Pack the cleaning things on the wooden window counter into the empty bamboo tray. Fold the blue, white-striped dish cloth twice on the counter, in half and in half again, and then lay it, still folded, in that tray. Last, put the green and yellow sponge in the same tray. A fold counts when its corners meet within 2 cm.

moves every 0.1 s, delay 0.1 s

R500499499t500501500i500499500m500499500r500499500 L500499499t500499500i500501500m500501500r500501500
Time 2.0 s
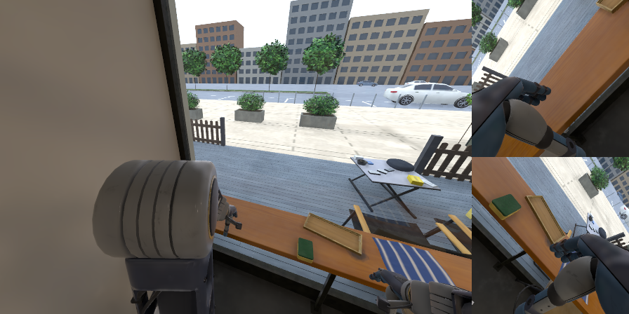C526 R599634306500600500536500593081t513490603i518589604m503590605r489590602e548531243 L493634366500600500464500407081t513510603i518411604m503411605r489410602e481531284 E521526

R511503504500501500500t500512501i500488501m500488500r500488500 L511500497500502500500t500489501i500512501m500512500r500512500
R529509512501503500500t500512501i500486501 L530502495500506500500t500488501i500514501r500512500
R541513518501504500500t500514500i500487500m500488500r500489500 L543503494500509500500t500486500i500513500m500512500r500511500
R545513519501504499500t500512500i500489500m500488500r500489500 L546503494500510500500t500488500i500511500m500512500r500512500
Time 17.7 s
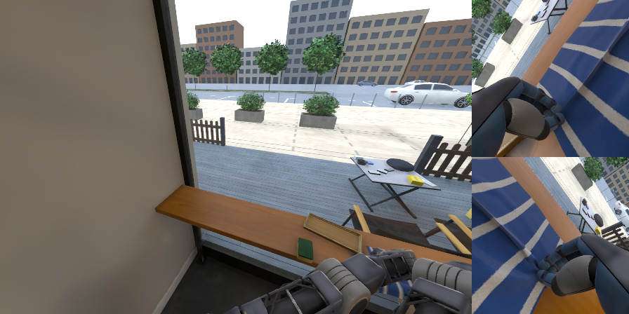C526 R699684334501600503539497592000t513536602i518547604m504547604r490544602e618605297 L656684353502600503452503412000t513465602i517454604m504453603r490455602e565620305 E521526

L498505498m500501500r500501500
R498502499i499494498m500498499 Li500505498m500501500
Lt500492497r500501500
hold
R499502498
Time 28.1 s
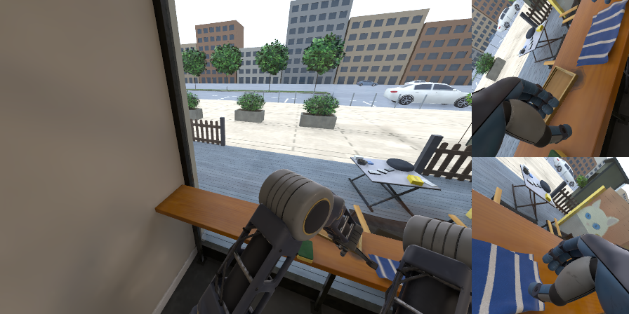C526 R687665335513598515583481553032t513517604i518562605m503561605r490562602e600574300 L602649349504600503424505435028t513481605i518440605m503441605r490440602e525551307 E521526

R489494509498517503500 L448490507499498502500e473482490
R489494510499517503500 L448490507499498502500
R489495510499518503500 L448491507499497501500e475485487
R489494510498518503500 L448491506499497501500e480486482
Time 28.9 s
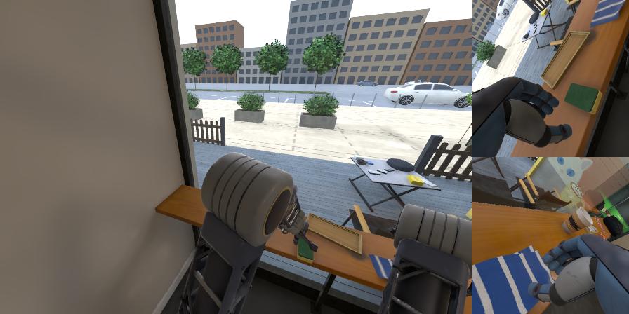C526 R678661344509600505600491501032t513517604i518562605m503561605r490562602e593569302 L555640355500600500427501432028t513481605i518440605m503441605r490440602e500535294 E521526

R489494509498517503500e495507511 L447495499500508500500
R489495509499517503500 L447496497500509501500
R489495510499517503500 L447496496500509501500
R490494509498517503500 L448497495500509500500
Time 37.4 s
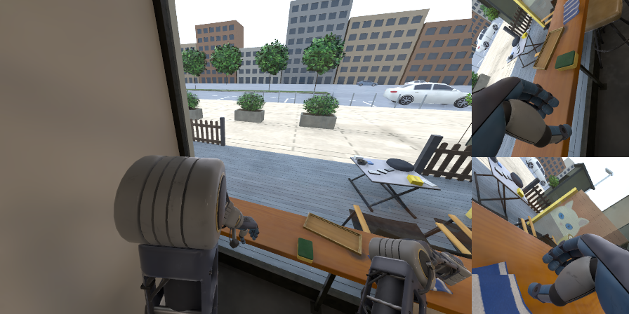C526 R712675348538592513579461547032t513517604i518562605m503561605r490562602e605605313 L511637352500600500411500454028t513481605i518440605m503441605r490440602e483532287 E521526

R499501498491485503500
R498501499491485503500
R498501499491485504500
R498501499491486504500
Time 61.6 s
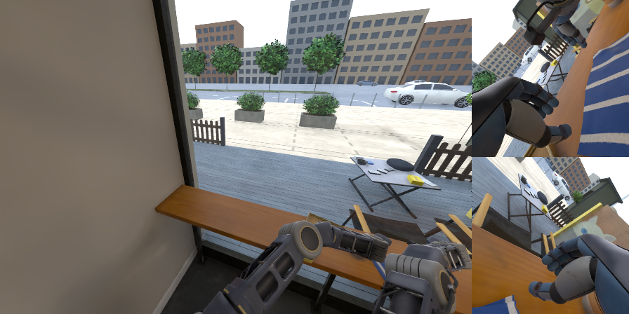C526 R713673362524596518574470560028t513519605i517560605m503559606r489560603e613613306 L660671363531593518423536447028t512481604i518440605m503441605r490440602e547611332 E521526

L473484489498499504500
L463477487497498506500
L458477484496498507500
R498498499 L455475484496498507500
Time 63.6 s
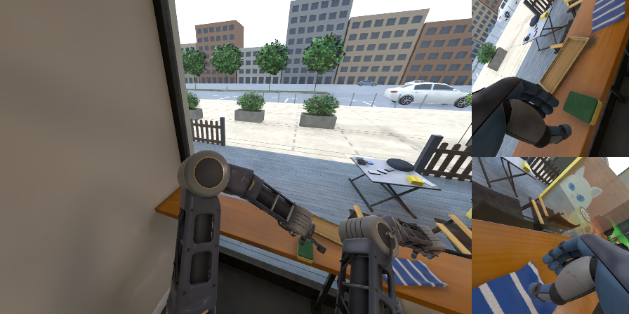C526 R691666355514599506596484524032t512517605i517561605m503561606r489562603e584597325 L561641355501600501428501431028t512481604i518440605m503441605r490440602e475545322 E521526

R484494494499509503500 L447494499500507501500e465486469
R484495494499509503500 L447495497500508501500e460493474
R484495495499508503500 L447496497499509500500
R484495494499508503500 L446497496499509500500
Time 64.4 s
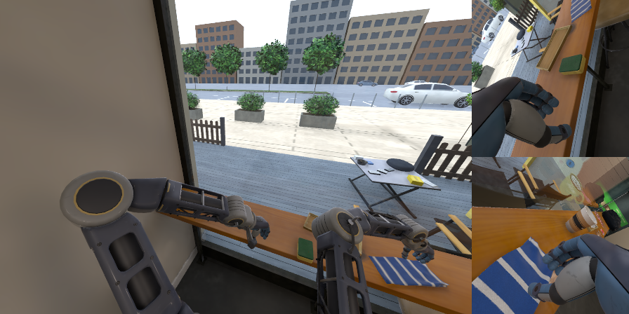C526 R678663351507600501600493500032t512517605i517561605m503561606r489562603e571599332 L519638352501600500414501449028t512481604i518440605m503441605r490440602e428557310 E521526

R486495495499508503500 L489499498500503501500
R491497496500505502500
hold
hold
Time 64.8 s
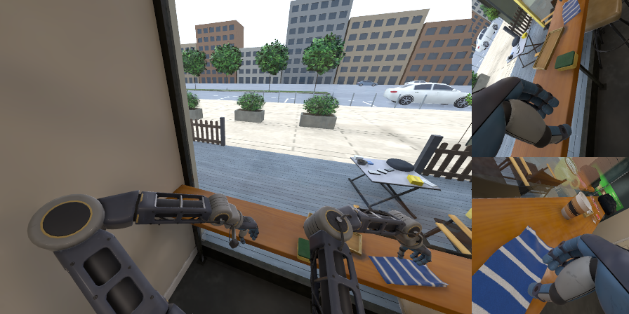C526 R672661349503600500599497489032t512517605i517561605m503561606r489562603e566600333 L511637352500600500411500454028t512481604i518440605m503441605r490440602e417566307 E521526

hold
R500499499 L500499499
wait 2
L501500499
hold
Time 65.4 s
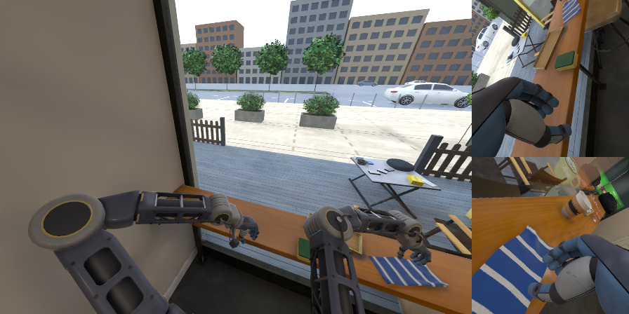C526 R672661349503600500599498489032t512517605i517561605m503561606r489562603e567600333 L511637352500600500411500454028t512481604i518440605m503441605r490440602e417566308 E521526

hold
hold
R510511498
R519523498e520520498
R522529498500499500500e523525497
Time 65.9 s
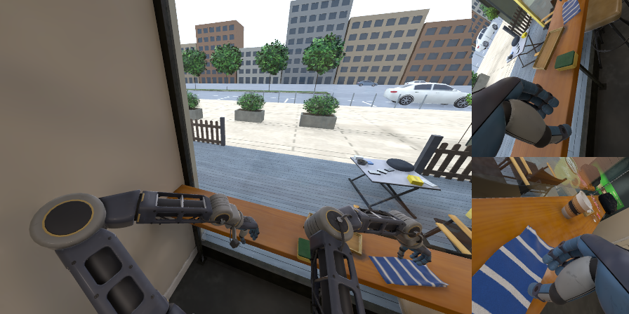C526 R675664349502600500599497489032t512517605i517561605m503561606r489562603e571604333 L511637352500600500411500454028t512481604i518440605m503441605r490440602e417566308 E521526

R520529499 Le502497499
R515529499
R508529499
R502523499
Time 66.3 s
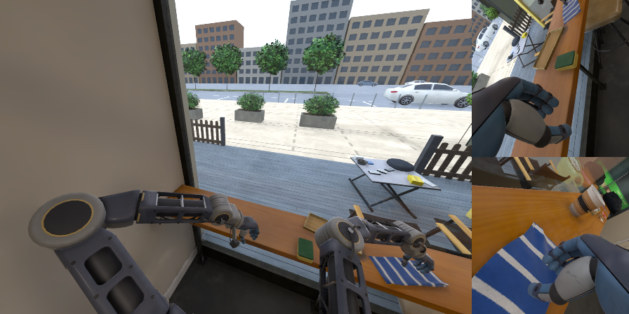C526 R682676349502600500599498490032t512517605i517561605m503561606r489562603e578611332 L511637352500600500411500454028t512481604i518440605m503441605r490440602e418565307 E521526

R500516499
R500508500
hold
hold
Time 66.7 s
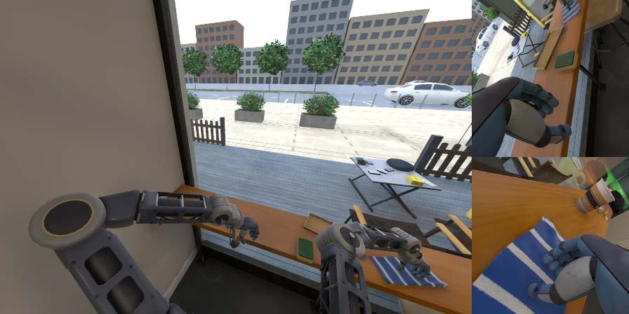C526 R683683349503600500599497490032t512516605i517561605m503561606r489562603e579615331 L511637352500600500411500454028t512481604i518440605m503441605r490440602e418565307 E521526

R499502498
Rt501501500
Rt501507500i500495500m500494500r500494500
Rt501506500
Rt501506500i500494500m500494500r500494500
Rt501506500i500494500m500494500r500494500
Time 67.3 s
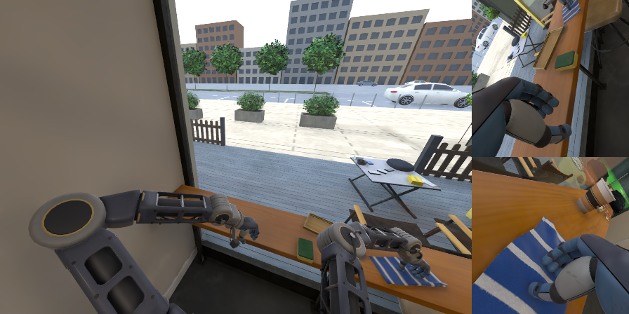C526 R683683349502600500599498490025t512519605i517557605m503556606r489556603e579615331 L511637352500600500411500454028t512481604i518440605m503441605r490440602e418565308 E521526

Rt500506500i500494500m500494500r500494500
Rt500506500i500494500m500494500r500494499
R500501498t500507500i500494500m500494500r500494499
Rt501507500i500494500m500494500r500494500
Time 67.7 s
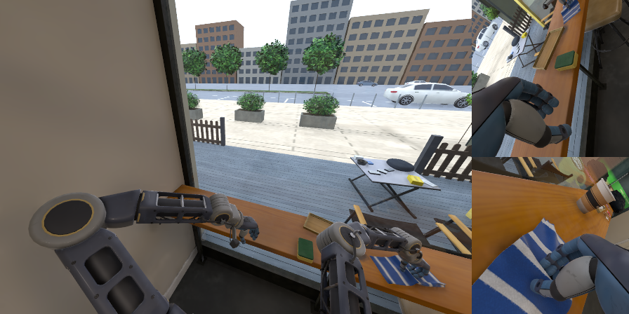C526 R683683349502600500599498490015t512523605i517551606m503550606r489550602e579615331 L511637352500600500411500454028t512481604i518440605m503441605r490440602e418565308 E521526

Rt501508499i500494499m500494499
R499502499t500508499i500493499m500494499r500495500
Rt500508499i500494499m500494499r500494500
Rt500502500m500495500r500494500
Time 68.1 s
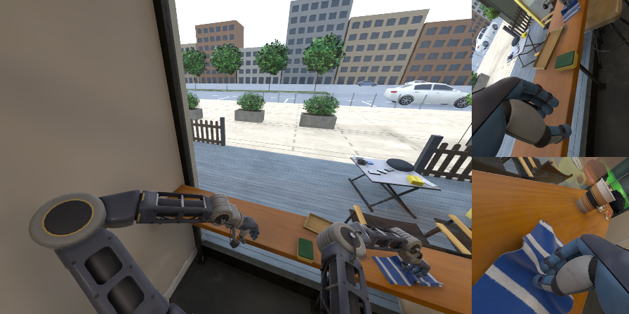C526 R683683349503600500599497490002t512529605i517545606m503543605r489544602e579615331 L511637352500600500411500454028t512481604i518440605m503441605r490440602e418565307 E521526

Rt501503499m500497500
Rt501509497i500495498m500498498
R499502498t502514496i499493498m500497498
Rt502517495i499491497m501496498
hold
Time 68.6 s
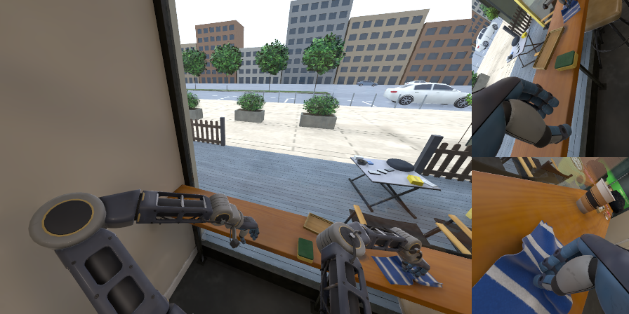C526 R683683349503600500599497490000t512530605i518544606m503541605r489538603e579615331 L511637352500600500411500454028t512481604i518440605m503441605r490440602e418565307 E521526

hold
hold
hold
R499494498499500498500
R500485498499500495500
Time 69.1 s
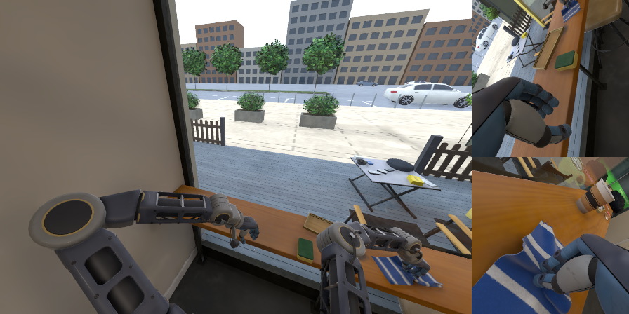C526 R683683349503600500599497490000t512530605i518543606m504542606r489538603e579615332 L511637352500600500411500454028t512481604i518440605m503441605r490440602e418565307 E521526

R500474499500500493500
R500468499499500491500
R501466499499500489500
R502467499499500488500
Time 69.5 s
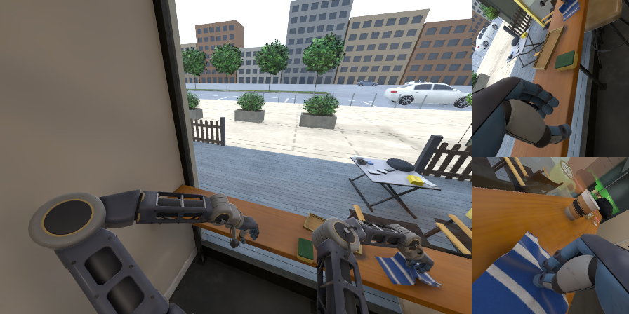C526 R683672349515599499598485490000t512530605i518543606m504542606r489538602e572610334 L511637352500600500411500454028t512481604i518440605m503441605r490440602e418565307 E521526

R503466499498500486500
R503467499498500484500e481509507
R505472498499500485500
R508477498499500487500
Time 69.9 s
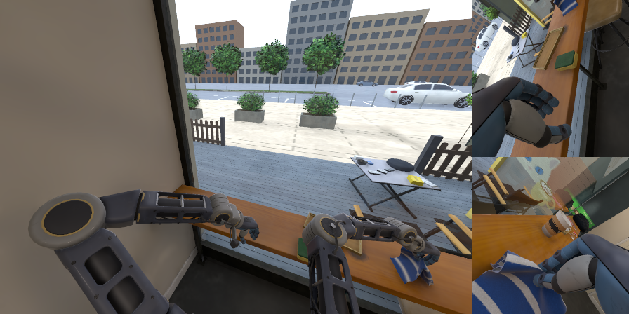C526 R685659349532595497594468490000t512530605i518543606m504542606r489538602e566611335 L511637352500600500411500454028t512481604i518440605m503441605r490440602e418565307 E521526

R514484497499500492500m500494497
R518491497
R513495497
R504498498
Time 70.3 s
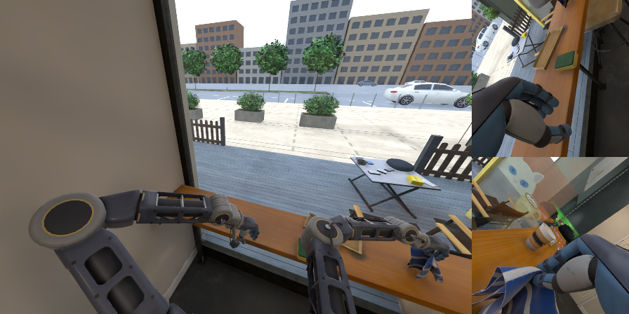C526 R692652348544590495589456491000t512530605i518543606m503542606r489538602e569614335 L511637352500600500411500454028t512481604i518440605m503441605r490440602e418565307 E521526

hold
R500500499
L500499499
R500499499
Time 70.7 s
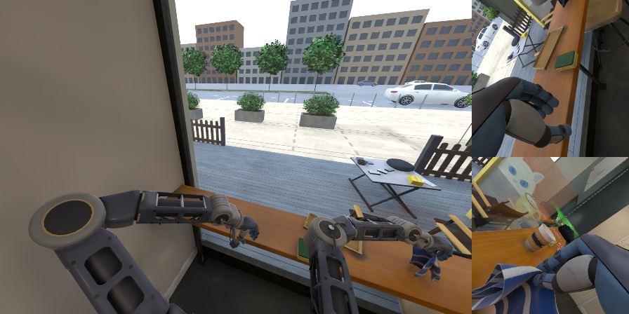C526 R692652348544590496589456491000t512530605i518543606m503542606r489538602e569614335 L511637352500600500411500454028t512481604i518440605m503441605r490440602e418565307 E521526

hold
hold
hold
hold
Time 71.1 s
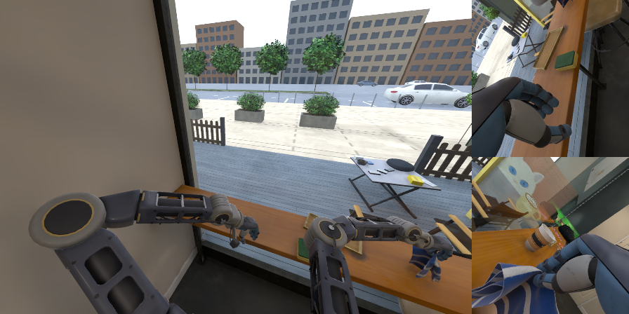C526 R692652348544590496589456491000t512530605i518543606m503542606r489538602e569614335 L511637352500600500411500454028t512481604i518440605m503441605r490440602e418565307 E521526

hold
hold
hold
hold
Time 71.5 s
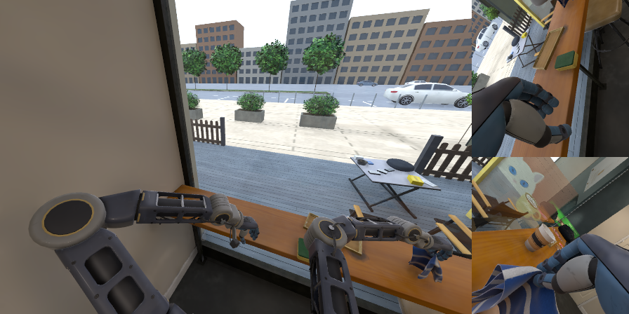C526 R692652348544590496589456491000t512530605i518543606m503542606r489538602e569614335 L511637352500600500411500454028t512481604i518440605m503441605r490440602e418565307 E521526

hold
hold
hold
hold
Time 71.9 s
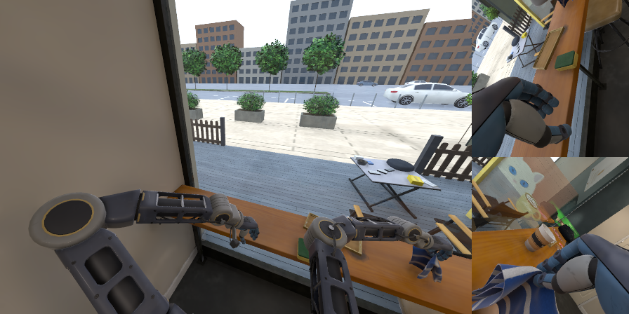C526 R692652348544590496589456491000t512530605i518543606m503542606r489538602e569614335 L511637352500600500411500454028t512481604i518440605m503441605r490440602e418565307 E521526

hold
hold
hold
hold
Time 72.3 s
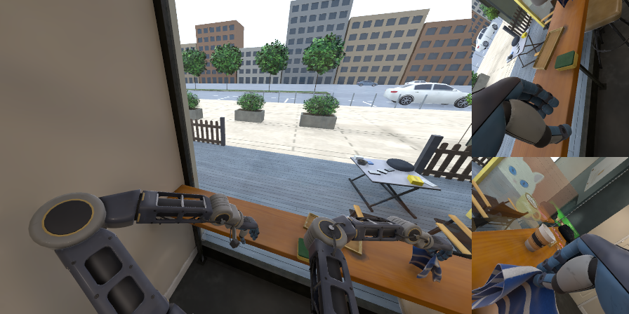C526 R692652348544590496589456491000t512530605i518543606m503542606r489538602e569614335 L511637352500600500411500454028t512481604i518440605m503441605r490440602e418565307 E521526

hold
hold
hold
hold
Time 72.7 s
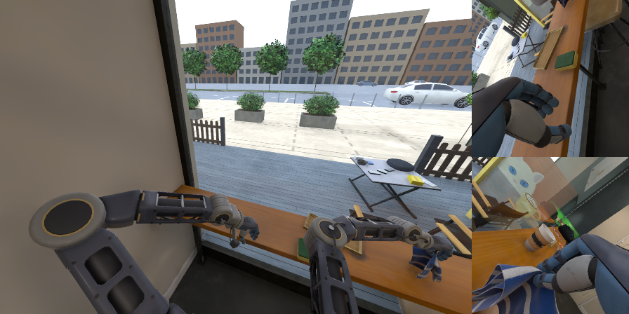C526 R692652348544590496589456491000t512530605i518543606m503542606r489538602e569614335 L511637352500600500411500454028t512481604i518440605m503441605r490440602e418565307 E521526

hold
R487507500
R476516501
R472522503
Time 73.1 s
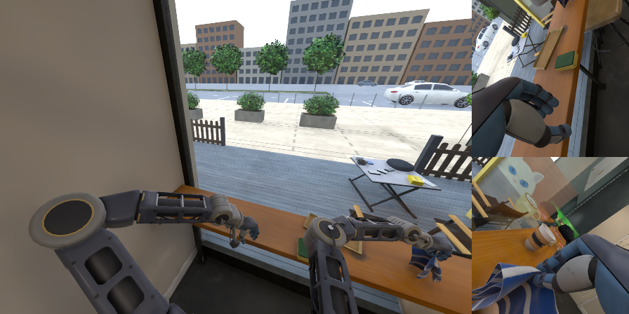C526 R689654349543590496590456491000t512530605i518543606m503542606r489538602e564615336 L511637352500600500411500454028t512481604i518440605m503441605r490440602e418565307 E521526

R474523501
R475525501
R475525502
R475525502
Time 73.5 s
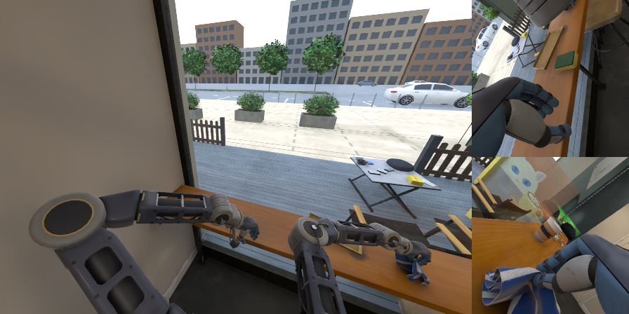C526 R679664349544590496589456491000t512530605i518543606m503542606r489538602e556618338 L511637352500600500411500454028t512481604i518440605m503441605r490440602e418565307 E521526

R476525501500501501500e479521502
R477523501500501504500e482514501 Le500500500
R478521502501500507500e487502500
R481517501501500509500e495490500 Le501496501
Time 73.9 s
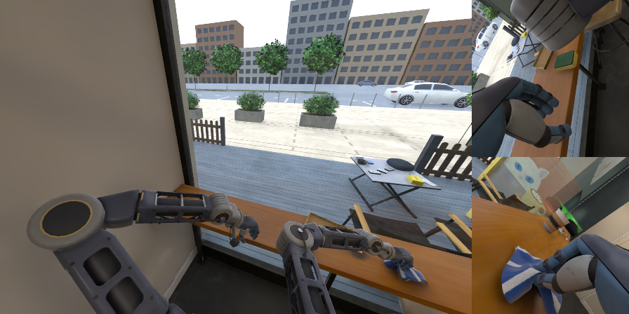C526 R669673351541591495590458491000t512530605i518543606m503542606r489538602e547624339 L511636352500600500411500454028t512481604i518440605m503441605r490440602e418565307 E521526

R486516500501500509500e500488500
R492507500501500506500
Rt502517494
hold
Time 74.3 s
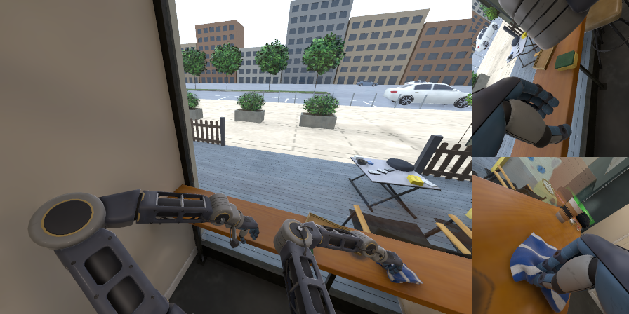C526 R662681351531595497594469490000t512530605i518543606m503542606r489538602e546621339 L511637352500600500411500454028t512481604i518440605m503441605r490440602e418565307 E521526

hold
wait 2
R501500499
R502500498
hold
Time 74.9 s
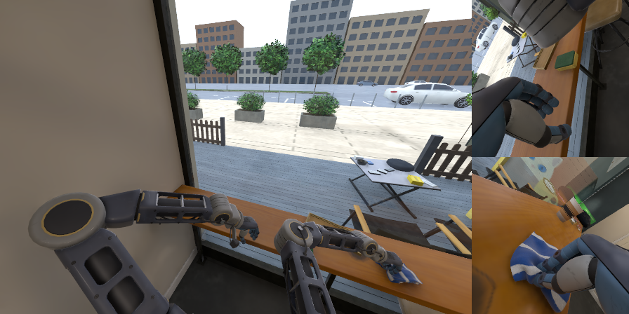C526 R663681351531595497595469490000t512530605i518543606m503542606r489538602e547621339 L511637352500600500411500454028t512481604i518440605m503441605r490440602e418565307 E521526

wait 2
Rt502514495i499493497m500496497r500502500
Rt501505498i500502500m500504499r500505500
Rt501494499i500512500m500513499r499519502
Rt501490499i500516500r499518500
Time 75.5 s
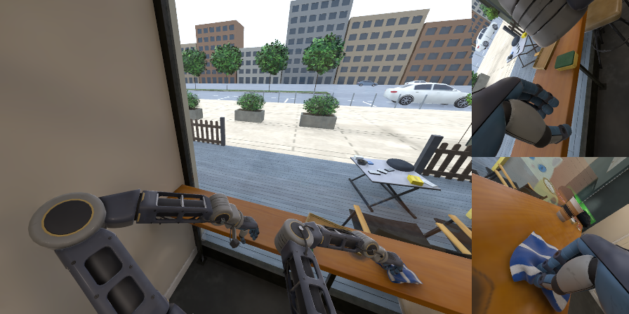C526 R663681351531595497595469490003t512530605i518545606m503547605r489545603e547621339 L511637352500600500411500454028t512481604i518440605m503441605r490440602e418565307 E521526

Rt500489500i500515499m500512500r500513499
Ri500508499r501506499
Rt500498500i500503500
hold
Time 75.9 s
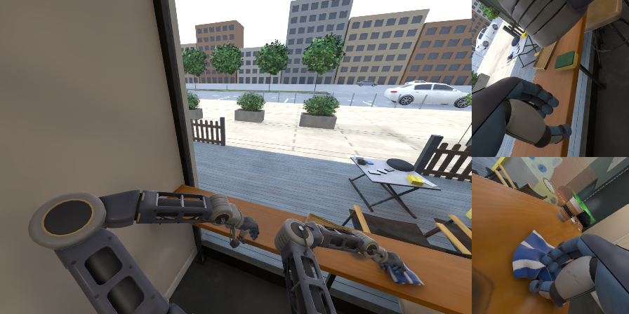C526 R663681351531595497595469490026t513520605i518559605m503559605r489559602e547621339 L511637352500600500411500454028t512481604i518440605m503441605r490440602e418565307 E521526

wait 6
R500494499500500504500
R501484499501500512500
R503476499502500517500
R503474499502500519500
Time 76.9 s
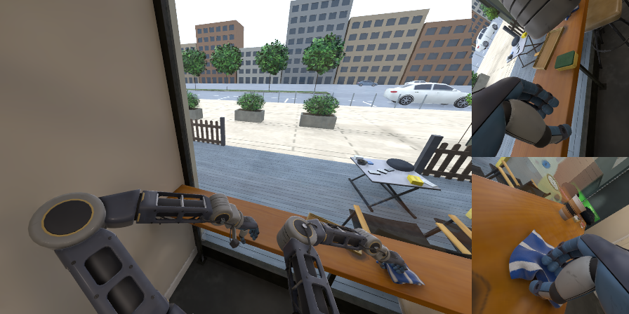C526 R663677351520598498597480490026t513520605i518559605m503559605r489559602e553609338 L511637352500600500411500454028t512481604i518440605m503441605r490440602e418565307 E521526

R502480499502500515500
R501489499501500508500
hold
hold
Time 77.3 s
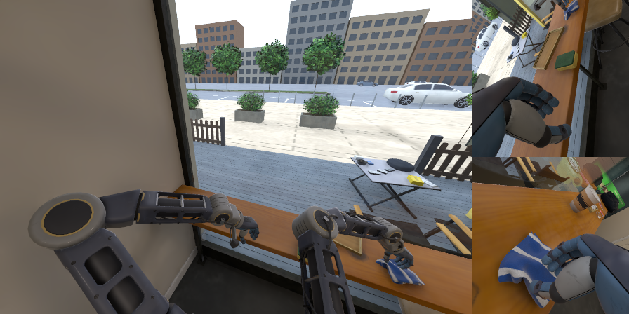C526 R663671351503600500599497489026t513520605i518559605m503559605r489559602e559602336 L511637352500600500411500454028t512481604i518440605m503441605r490440602e418565307 E521526

R517499494499501500500
R535500488498502502500
R543501485497503503500e544517491
R542500486497503502500e543519489
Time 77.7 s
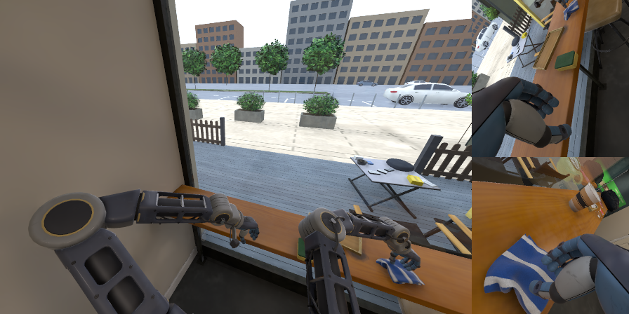C526 R670671349501600498599499488026t513520605i518559605m503559605r489559602e567604334 L511637352500600500411500454028t512481604i518440605m503441605r490440602e418565307 E521526

R542500486497503502500e546518485
R543500486498503502500e548517480
R542501486498503502500
R539500487497502502500
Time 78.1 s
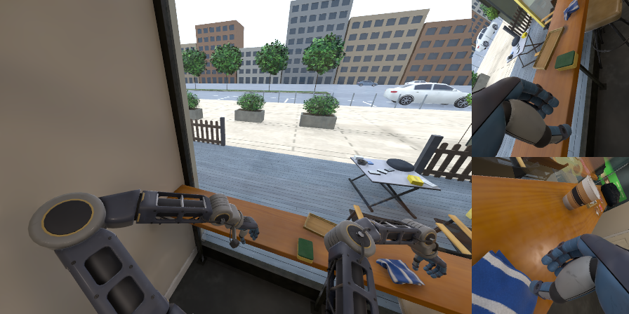C526 R691672343496600493598502483026t513520605i518559605m503559605r489559602e591614325 L511638352500600500411500454028t512481604i518440605m503441605r490440602e418566307 E521526

R524499492
R508500497
R500499500501500500500
hold
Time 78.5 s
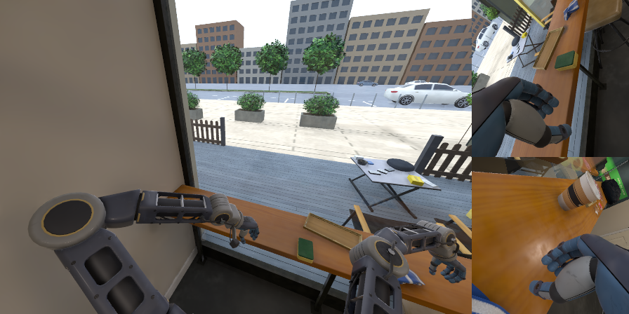C526 R699672340495599490598503481026t513520605i518559605m503559605r489559602e599616319 L511637352500600500411500454028t512481604i518440605m503441605r490440602e418565307 E521526

R498499501499500500500
R492498507495499497500
R487497513490497494500
R484496516487496492500
